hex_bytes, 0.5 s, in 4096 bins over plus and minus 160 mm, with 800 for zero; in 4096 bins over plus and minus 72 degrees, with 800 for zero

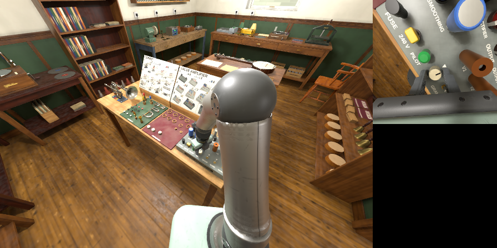R 81 637 395, 0 100 0, 86 0 52, 35. Head 5 46. Camera 718, 0 72 70, 100 0 0

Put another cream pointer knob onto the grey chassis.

834802752800800800AE7800800
